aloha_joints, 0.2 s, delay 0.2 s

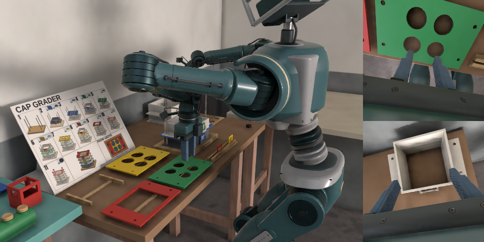R joints 93 55 -100 87 -110 55 -139, 623 -336 140, 57 -1 -82, -2 -100 0, 92. L joints 110 47 -125 141 -97 67 -89, 280 170 82, 0 0 -100, 0 -100 0, 37. Torso joints 330. Base. Camera -259 1159 584, 47 -82 -32, -87 -49 0
[1.915, 0.827, -2.180, 2.455, -1.699, 1.170, -1.562, 0.34, 1.618, 0.967, -1.742, 1.525, -1.926, 0.955, -2.418, 0.83, 0.330, 0.000, 0.000, 0.000]

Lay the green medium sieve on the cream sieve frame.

[1.719, 0.802, -2.198, 2.395, -1.899, 1.147, -1.514, 0.34, 1.617, 0.967, -1.742, 1.525, -1.927, 0.954, -2.417, 0.83, 0.330, 0.000, 0.000, 0.000]
